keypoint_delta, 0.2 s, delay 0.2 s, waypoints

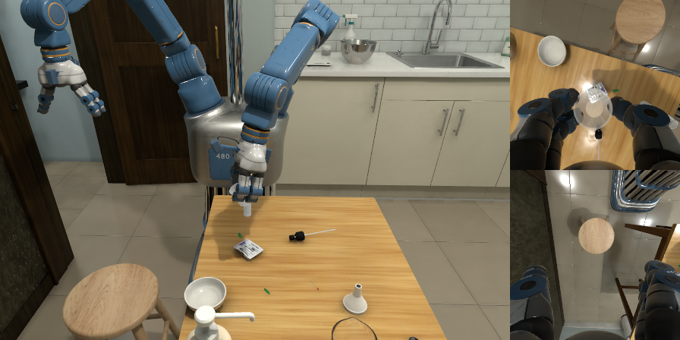R -475 274 846, 0 100 0, 100 0 -3, 115, tips 0 -72 116, 15 70 117, -15 70 117. L -32 400 651, -25 96 -15, -31 6 95, 31, tips 0 27 116, 15 -28 117, -15 -26 117. Camera 579, 0 48 88, 100 0 0

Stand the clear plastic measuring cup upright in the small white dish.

R499500499 L505518473468482457472486491t500497500i499504499m500502499
